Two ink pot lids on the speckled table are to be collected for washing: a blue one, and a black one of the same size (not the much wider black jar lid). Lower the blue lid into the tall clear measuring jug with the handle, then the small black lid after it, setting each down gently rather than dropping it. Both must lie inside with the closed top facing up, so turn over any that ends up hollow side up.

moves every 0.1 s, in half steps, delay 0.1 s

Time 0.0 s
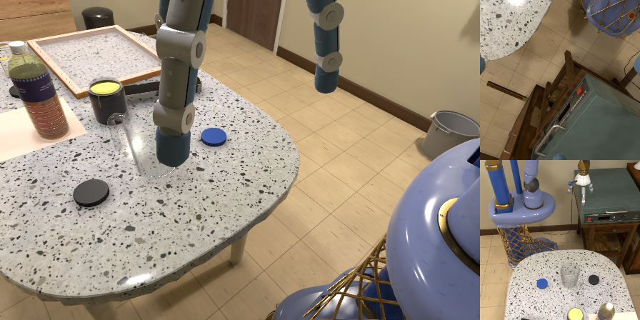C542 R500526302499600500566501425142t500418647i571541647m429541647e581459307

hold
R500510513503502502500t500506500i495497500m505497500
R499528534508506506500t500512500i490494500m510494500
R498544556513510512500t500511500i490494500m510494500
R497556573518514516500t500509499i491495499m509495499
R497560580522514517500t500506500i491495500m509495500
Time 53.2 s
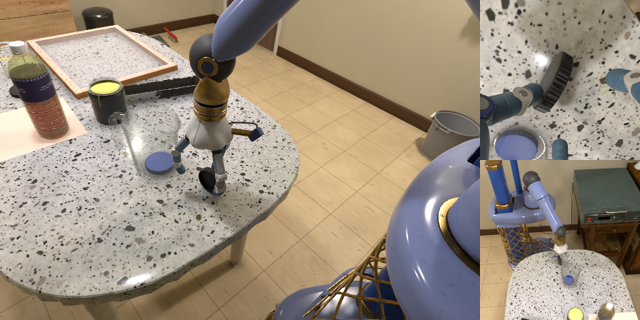C542 R493613363498600499444498417076t500473647i548528646m452528647e549491355

R503500500
R504500498
hold
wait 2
Ri487493500m514492500
Ri494496503m507496503
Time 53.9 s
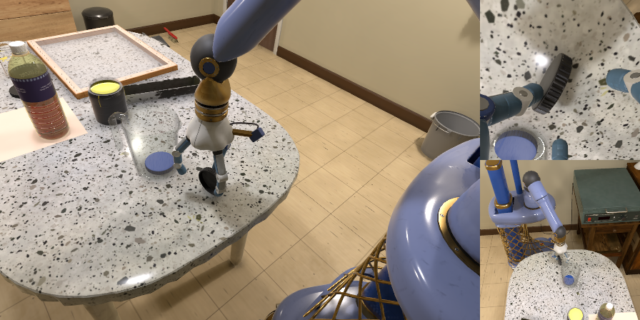C542 R493613363498600499444498417067t500473647i543525647m457525647e549491355

Ri494496503m506497503
Ri494496503m506497503
Ri494496503m507496502
Ri493496502m508495501
Ri491495501m509494501
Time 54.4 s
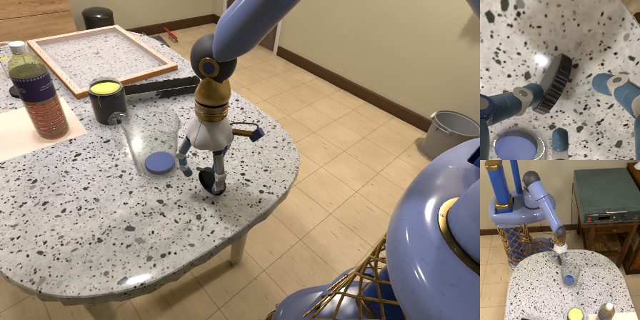C542 R493613363498600499444498417054t500473647i535520651m466519651e549491355

Ri489494500m510494500
Ri489494499m510494499
Ri489494499m511494499
Ri489494498m511494498
Ri489494498m511494498
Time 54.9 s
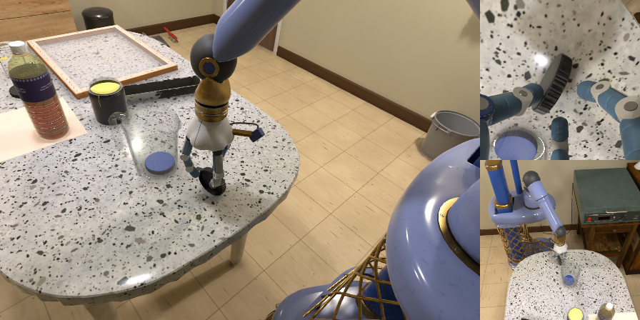C542 R493613363498600499444498417033t500474647i520512650m480511650e549491355

Ri489494497m511494497
Ri490494497m510494497
hold
hold
hold
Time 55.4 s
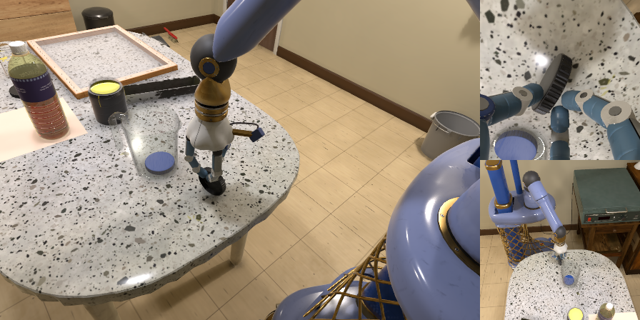C542 R493613363498600499444498417013t500474647i508505647m493504647e549491355

Rt500504500
hold
Rt500503500
hold
Rt500502500
Rt500503499
Rt500504499i499499500
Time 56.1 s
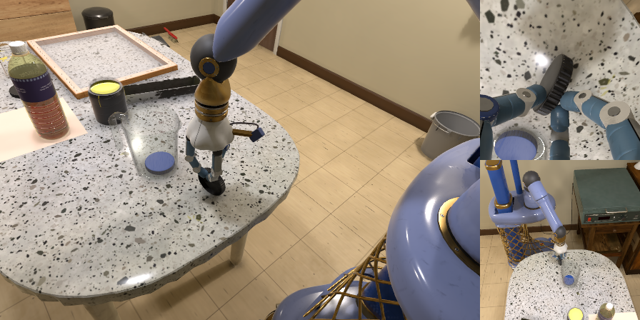C542 R493613363498600499444498417011t500477647i508505647m493504647e549491355

Rt500504498i498499500
Ri497498499
hold
Rt500502498i497496497m502498499
Rt500501499m501498500
